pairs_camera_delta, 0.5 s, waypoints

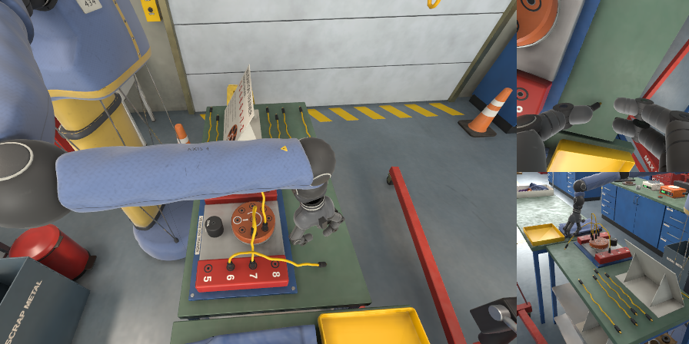R 174 188 731, 23 63 74, 87 -47 12, 27, tips 0 -25 158, 15 24 160, -15 25 160. Base. Camera 808, -1 -66 -75

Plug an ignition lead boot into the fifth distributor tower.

position x=+15 y=+57 z=+13 rotation rx=+11.8 ry=+41.8 rz=+41.2 thumb thumb_x=+0 thumb_y=+0 thumb_z=+0 index index_x=+0 index_y=+0 index_z=+0 middle middle_x=+0 middle_y=+0 middle_z=+0 | base forward=+0 left=+0 turn_left=+0.0
